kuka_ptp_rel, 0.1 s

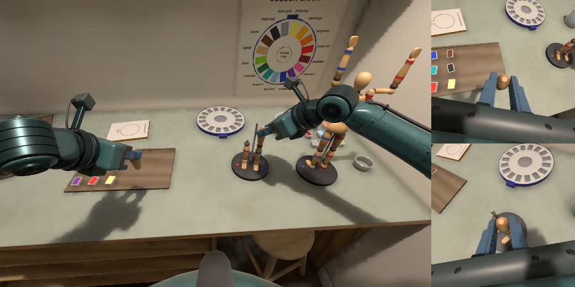R joints 61 49 -58 104 71 -58 4, 559 -142 162, 50 49 -71, 71 -71 1, 21. L joints 62 69 -61 139 51 -68 51, 440 199 188, 67 -24 -71, -34 -94 0, 21. Torso joints 368. Base. Head 0 41. Camera 113 0 504, 75 0 -66, 0 -100 0

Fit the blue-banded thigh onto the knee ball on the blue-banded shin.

R: PTP_REL {A1 -0.15, A2 0.01, A3 -0.03, A4 -0.02, A5 -0.09, A6 0.14, A7 -0.04}
R: GRIP(0.2)
L: GRIP(0.2)
